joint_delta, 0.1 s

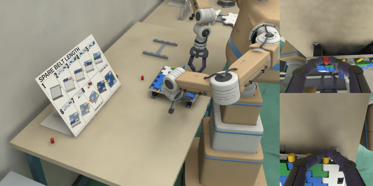R joints 102 -11 -105 106 -70 5 45, 257 -6 922, 0 2 -100, -95 30 0, 0, tips 0 -8 146, 0 4 147. L joints 80 57 -96 97 -58 34 -64, 329 229 921, -21 -68 -70, 95 -30 0, 7, tips 0 12 145, 0 -11 146. Torso joints 529. Base. Camera 385 1375 1830, 10 -78 -61, -99 -12 0

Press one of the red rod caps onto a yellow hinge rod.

R500499500499501499500500t500506497i500490495 L500501500502500500500493t500484492i500523489 B500500500
